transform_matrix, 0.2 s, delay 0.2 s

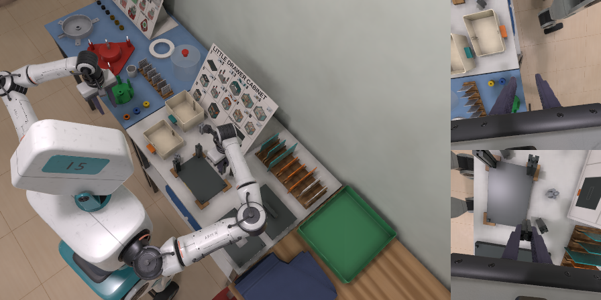R 496 -137 150, 0 0 -100, 99 -15 0, 21. L 349 339 247, 0 0 -100, -98 18 0, 44. Base. Camera 30 -464 1402, 37 26 -89, 65 -76 5
right matrix: 0.145 0.989 0.004 0.496 0.989 -0.145 0.001 -0.137 0.002 0.004 -1.000 0.150; gripper: 0.021
left matrix: -0.184 -0.983 0.000 0.349 -0.983 0.184 -0.003 0.339 0.003 0.000 -1.000 0.247; gripper: 0.044
base: 0.000 0.000 0.000

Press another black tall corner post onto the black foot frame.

right matrix: 0.180 0.984 -0.003 0.480 0.984 -0.180 -0.004 -0.164 -0.004 -0.002 -1.000 0.125; gripper: 0.000
left matrix: -0.184 -0.983 0.001 0.349 -0.983 0.184 0.000 0.339 0.000 -0.001 -1.000 0.247
